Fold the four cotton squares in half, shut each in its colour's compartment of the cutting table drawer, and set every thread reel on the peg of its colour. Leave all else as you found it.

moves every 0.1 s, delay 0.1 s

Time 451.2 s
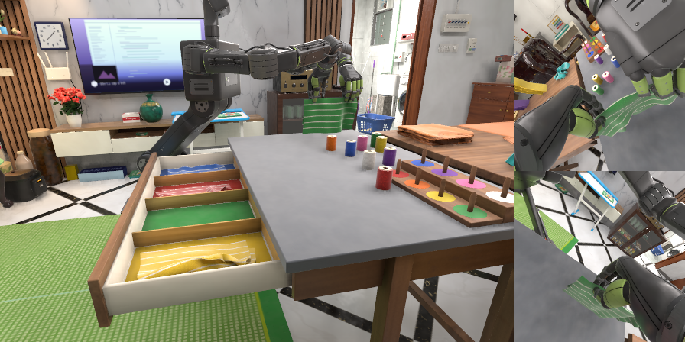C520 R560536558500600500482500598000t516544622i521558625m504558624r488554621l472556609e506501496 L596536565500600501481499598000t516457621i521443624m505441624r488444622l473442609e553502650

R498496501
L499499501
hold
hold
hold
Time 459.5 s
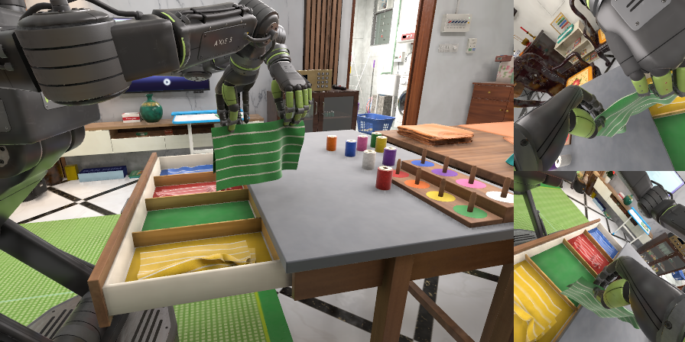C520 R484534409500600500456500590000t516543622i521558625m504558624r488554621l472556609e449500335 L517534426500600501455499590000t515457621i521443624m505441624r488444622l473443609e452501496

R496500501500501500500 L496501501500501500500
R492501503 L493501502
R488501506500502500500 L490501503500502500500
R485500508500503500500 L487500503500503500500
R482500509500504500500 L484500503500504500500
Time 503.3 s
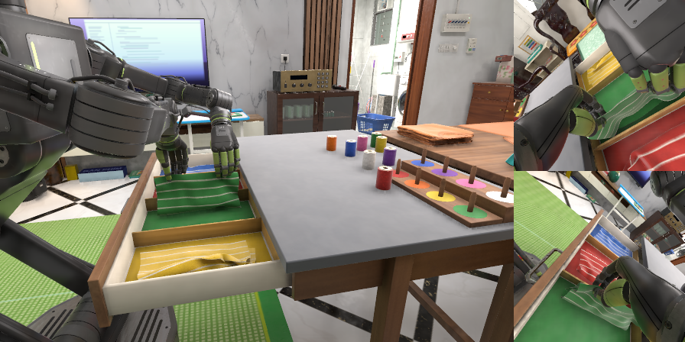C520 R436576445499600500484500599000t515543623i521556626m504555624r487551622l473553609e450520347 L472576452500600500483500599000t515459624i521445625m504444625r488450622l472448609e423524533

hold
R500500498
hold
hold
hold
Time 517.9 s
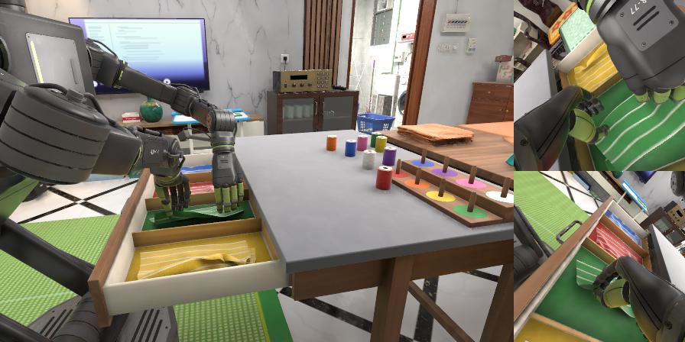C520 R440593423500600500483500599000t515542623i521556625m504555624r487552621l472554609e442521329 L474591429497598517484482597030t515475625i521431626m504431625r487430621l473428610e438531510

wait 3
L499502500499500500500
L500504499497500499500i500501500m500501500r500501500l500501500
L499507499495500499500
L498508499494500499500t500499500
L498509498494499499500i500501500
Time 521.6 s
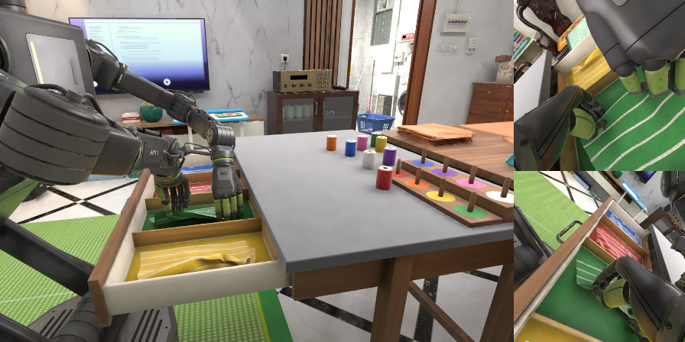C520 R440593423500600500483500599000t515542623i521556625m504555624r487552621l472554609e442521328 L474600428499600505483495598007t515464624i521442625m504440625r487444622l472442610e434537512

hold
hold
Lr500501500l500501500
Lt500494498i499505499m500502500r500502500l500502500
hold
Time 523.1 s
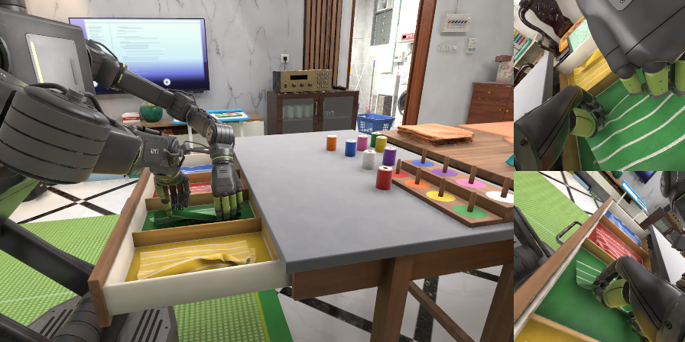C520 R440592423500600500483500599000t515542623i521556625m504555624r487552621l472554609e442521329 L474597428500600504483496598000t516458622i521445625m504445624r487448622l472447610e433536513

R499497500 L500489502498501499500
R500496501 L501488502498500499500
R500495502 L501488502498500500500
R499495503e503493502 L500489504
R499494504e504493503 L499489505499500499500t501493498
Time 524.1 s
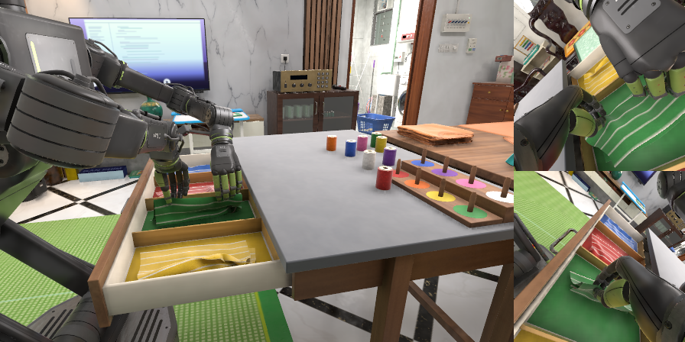C520 R439584428500600500483500599000t515543623i521556625m504555624r487552621l472554609e445517332 L473585434501600500484500599000t516458623i521444625m504446624r487448622l472447610e432531520

R497491508 L498492508t501493497
R496491507 L497491508
R496491508 L496491508
R497492509 L497493508i499507498
R498493510 L498494509
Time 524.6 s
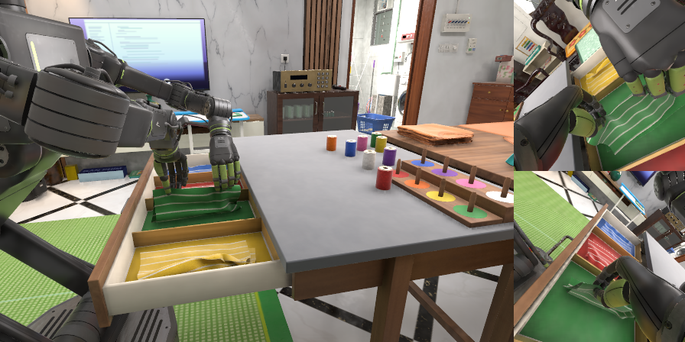C520 R438579432500600500483500599000t515543623i521556625m504555624r487552621l472554609e447516335 L472580438501600500484500599000t516457622i521444625m504446624r487448622l472447610e429528525

R498495511 L498495510t501493498
R497496512 L498496511
R497496513 L497496512
R497497513 L497497512t501492497m500501500r500501500l500501500
R497498512 L497498512
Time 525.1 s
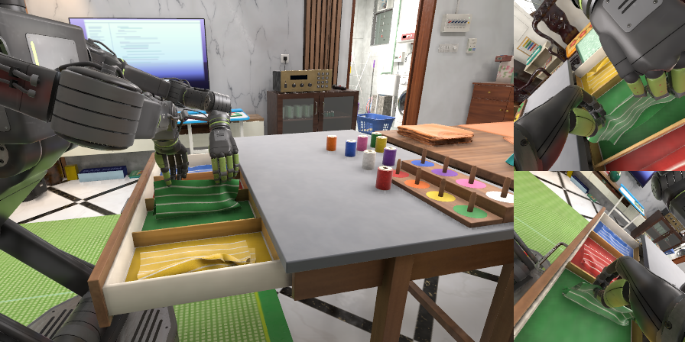C520 R437576439500600500483500599000t515543623i521556625m504555624r487552621l472554609e450516342 L471577445501600500484500599000t515457623i521444626m504446624r487449622l472447610e426526529

R497497511 L497498511
R498497509 L498497509
R499498507501500499500 L498498508
R499499505 L498498505
R499500504 L498499503
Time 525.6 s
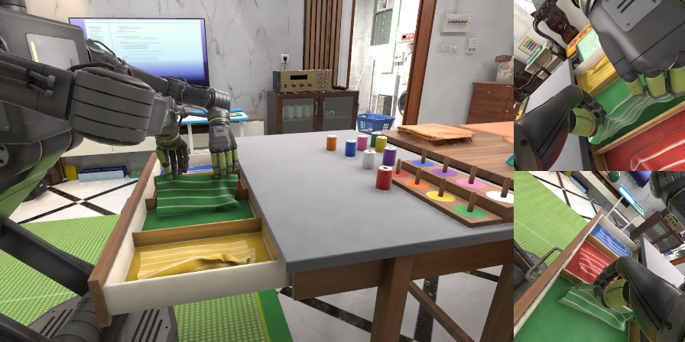C520 R436575444500600500483500599000t514543623i521556625m504555624r487552621l472554609e451516347 L470576450501600500484500599000t515457623i521444626m504446624r487449622l472448610e423524533

hold
hold
hold
hold
hold
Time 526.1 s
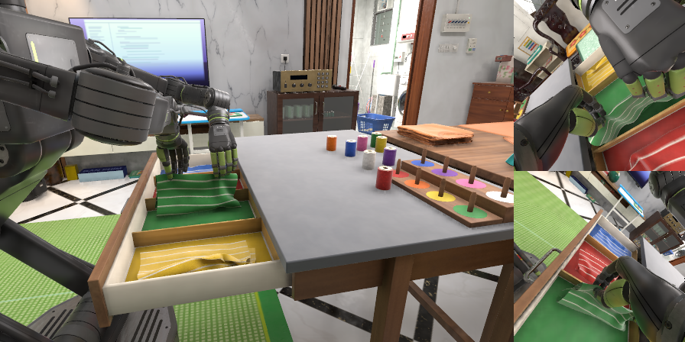C520 R436575445500600500483500599000t514543623i521556625m504555624r487552621l472554609e451516347 L470576450501600500484500599000t515457623i521444626m504446624r487449622l472448610e423524533

hold
hold
R499500499 L499500498
hold
hold
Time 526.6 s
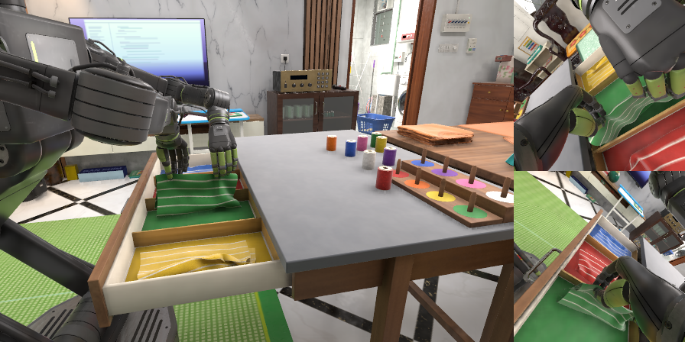C520 R436575445500600500483500599000t514543623i521556625m504555624r487552621l472554609e451516347 L470575450501600500484500599000t515457623i521444626m504446624r487449622l472448610e423524533

hold
hold
hold
R499501499
hold
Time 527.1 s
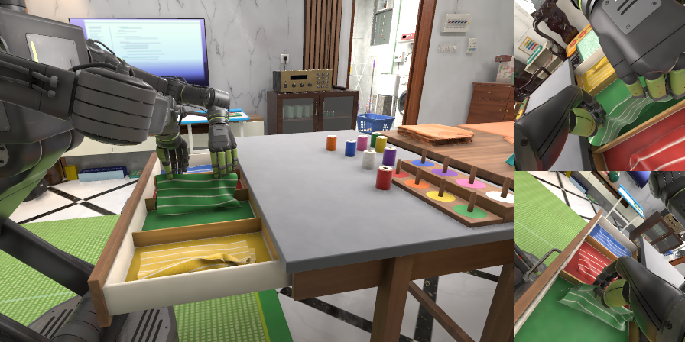C520 R436575445500600500483500599000t514543623i521556625m504555624r487552621l472554609e451516347 L470575450501600500484500599000t515457623i521444626m504446624r487449622l472448610e423524533

hold
hold
hold
hold
hold
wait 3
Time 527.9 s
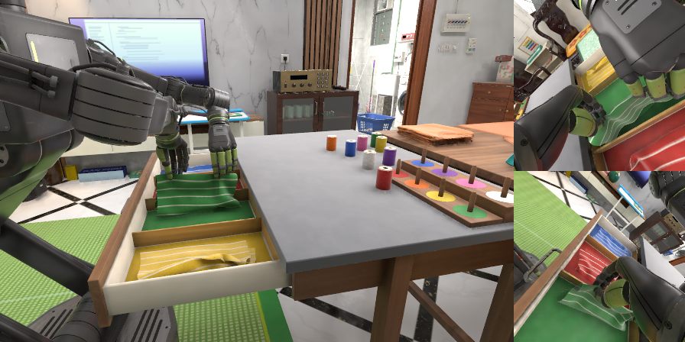C520 R436575445500600500483500599000t514543622i521556625m504555624r487552621l472554609e451516347 L470575450501600500484500599000t515457623i521444626m504446624r487449622l472448610e423524533

hold
hold
hold
hold
hold
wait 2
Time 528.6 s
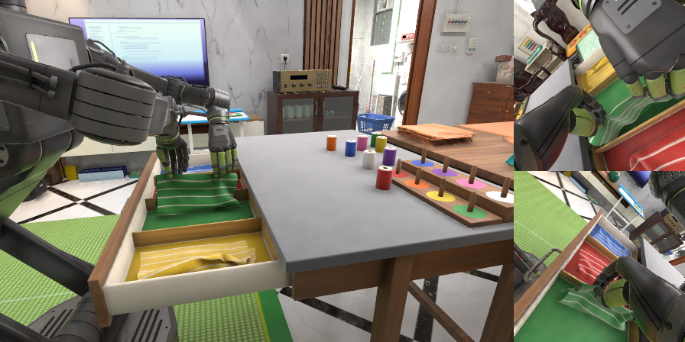C520 R436575445500600500483500599000t514543622i521556625m504555624r487552621l472554609e451516347 L470575450501600500484500599000t515457623i521444626m504446624r487449622l472448610e423524533

hold
hold
hold
hold
hold
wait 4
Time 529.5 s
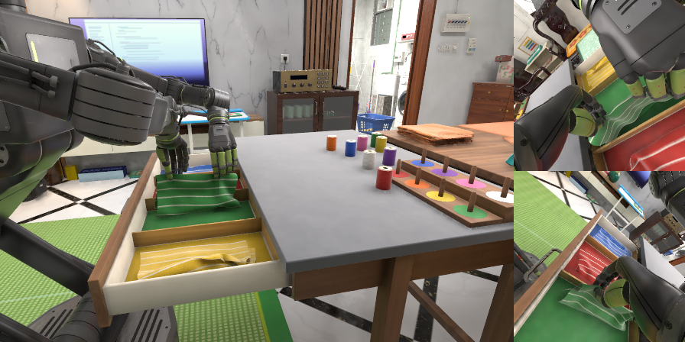C520 R436575445500600500483500599000t514543622i521556625m504555624r487552621l472554609e451516347 L470575450501600500484500599000t515457623i521444626m504446624r487449622l472448610e423524533

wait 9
R500502498 L500502499
R500503496 L500503498
R501505495 L500504497500500501500
R501506494500500501500 L501504496
R501507491 L500505494
R501507489e499497492 L500506491
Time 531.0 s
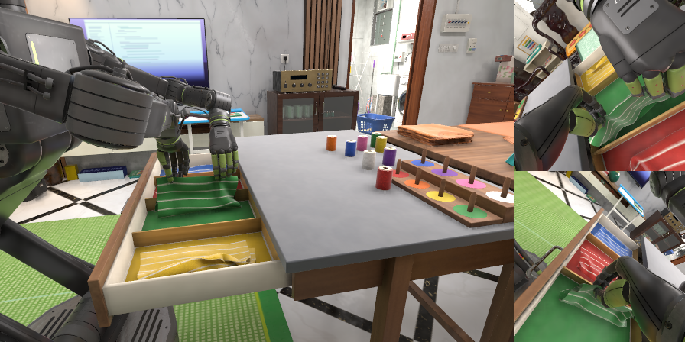C520 R437577442499600500483500599000t514543622i521556625m504555624r487552621l472554609e450517344 L471577449500600500484500599000t515457623i521444626m504446624r487449622l472448610e424525532

R500507489 L501507490e506501495
R501507490 L502507490
R501508490 L502507490
R501509489499500500500 L501508490
R501508489 L500507490
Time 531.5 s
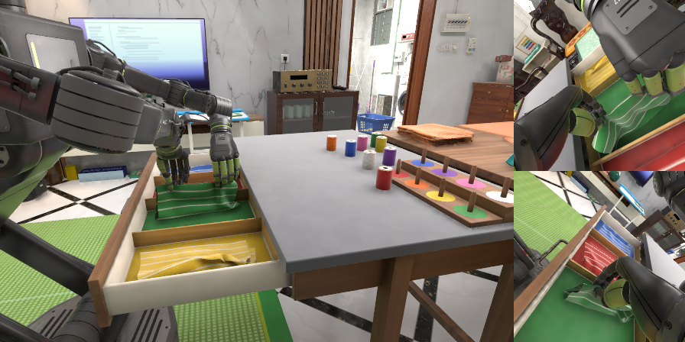C520 R438581436499600500483500599000t514543622i521556625m504555624r487552621l472554609e449517340 L472581443500600500484500599000t515457623i521444626m504446624r487449622l472448610e427527528

R501508490 L499507490
R500507490 L500508490
R500507489 L500509490
R500508489 L500508491
R500508490 L500507491
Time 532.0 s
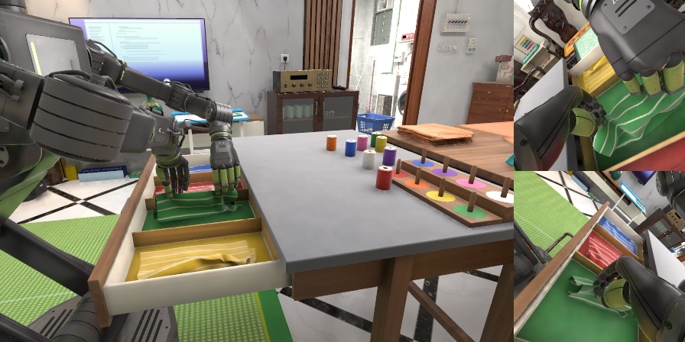C520 R439585431500600500483500599000t514543622i521556625m504555624r487552621l472554609e446518335 L472585438500600500484500599000t515457623i521444626m504446624r487449622l472448610e429530524

R501507490 L501507490
R502507490 L502507490
R502507489 L502507491
R502507489 L501507491
R501507489 L501506491
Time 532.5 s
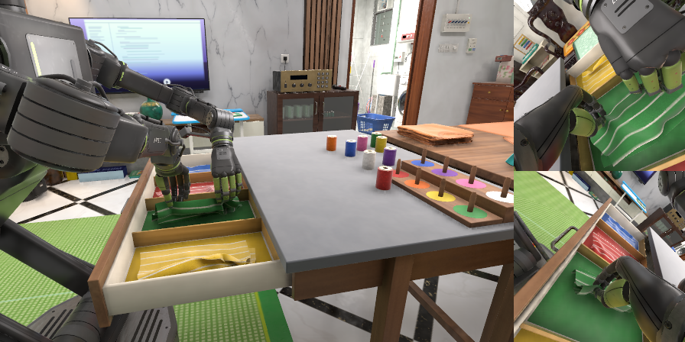C520 R440588425500600500483500599000t514543622i521556625m504555624r487552621l472554609e444519330 L473589433500600500484500599000t515457623i521444626m504446624r487449622l472448610e431532519

R501507490 L501506491
R501506491 L501506492
R501505492 L501506493
R500504494 L500504495
R500503496 L499502496
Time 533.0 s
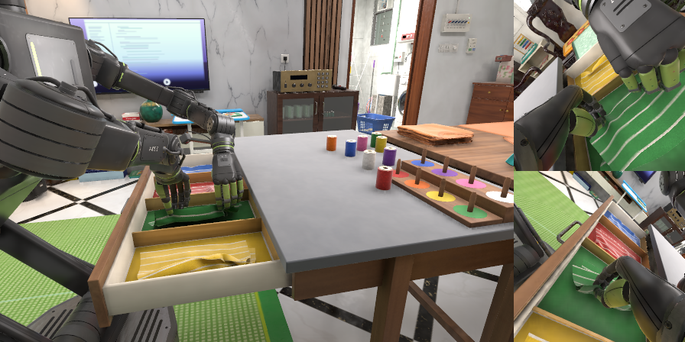C520 R441591420500600500483500599000t514543622i521556625m504555624r487552621l472554609e442519326 L474591429500600500484500599000t515457623i521444626m504446624r487449622l472448610e433534516

R500502498
L500501500
hold
hold
hold
hold
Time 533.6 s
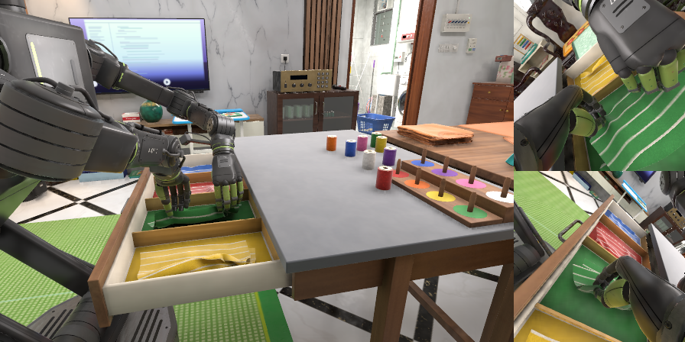C520 R441591420499600500483500599000t514543622i521556625m504555624r487552621l472554609e441519326 L474592429500600500484500599000t515457623i521444626m504446624r487449622l472448610e433535515

hold
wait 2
R499499503500501500500 L499499502
R499498505500502500500 L499497503500501500500
R499496506500503499500 L499495504499503500500
R499493506501504499500 L499494505499504500500
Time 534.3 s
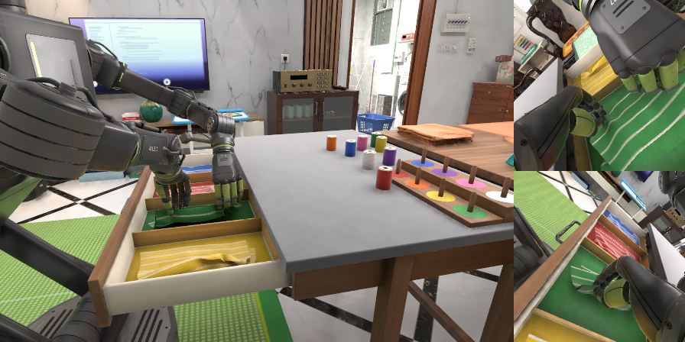C520 R441590422500600500486500599000t514543622i521556625m504555624r487552621l472554609e442519327 L474590430500600500486500599000t515457623i521444626m504446624r487449622l472448610e433534516

R498491507501505500500 L498493506500505500500
R497491508500506500500 L497492507500506500500
R497491510500506500500 L497491508500506500500
R496491510500506500500 L498490509500505500500
R497491510500506499500 L498491509500505500500
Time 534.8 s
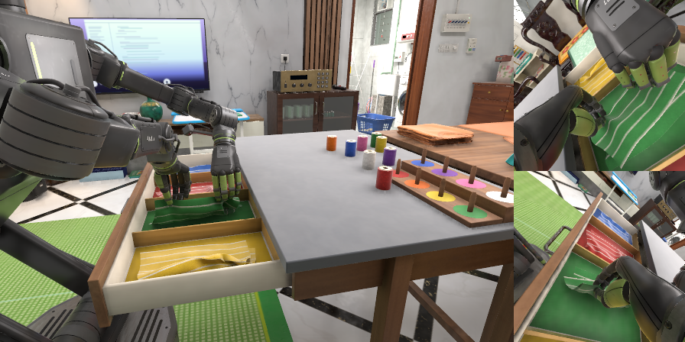C520 R440585427500600500497500600000t514543622i521556625m504555624r487552621l472554609e443520329 L473585434500600499496501600000t515457623i521444626m504446624r487449622l472448610e432531519

R498492511500506499500 L498492509500506500500
R498493512500505500500 L498493510500506500500
R498494512500505500500 L498494511500505500500e499491507
R498495512500505500500 L498494511500504500500
R497496513500504500500 L498495511500504500500
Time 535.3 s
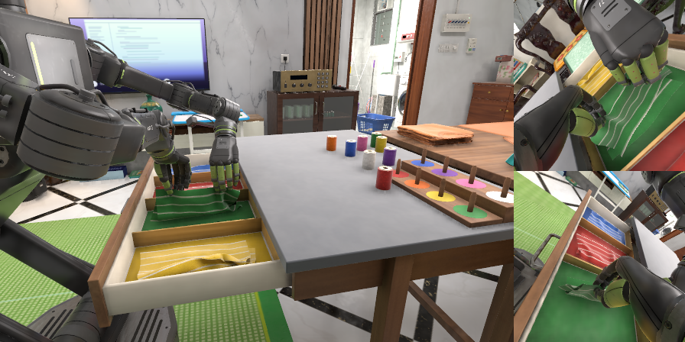C520 R439580433500600500507500600000t514543622i521556625m504555624r487553621l472554609e444522334 L473581440500600499506501600000t515457623i521444626m504446624r487449622l472448610e431528523

R497496513501504500500 L498496510500504500500
R497495512501504499500e505500512 L499495510501504500500
R497495513500504499500 L498495510501504500500
R497496513500504500500 L498495509500504500500
R497496513500504500500 L498495510500505500500
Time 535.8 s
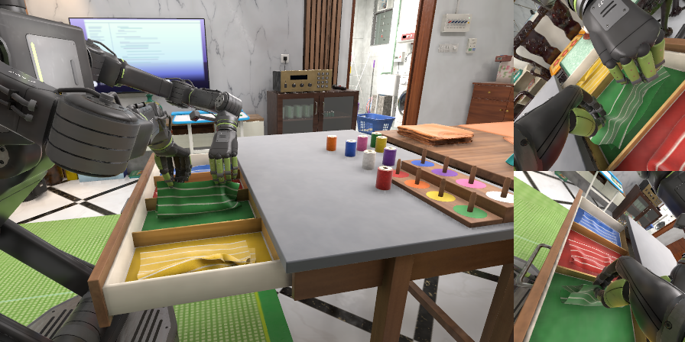C520 R438578441501600500515500599000t514543622i521556625m504555624r487553622l472554609e447524341 L472578446500600499514501599000t515457623i521444626m504446624r487449622l472448610e430526526

R497497512500504500500 L498495510500504500500
R497497510500504500500 L498496508500503500500
R497497508500503500500 L499497506500503500500
R498498506500502500500 L499498506500503500500
R499499504500502500500 L499499505
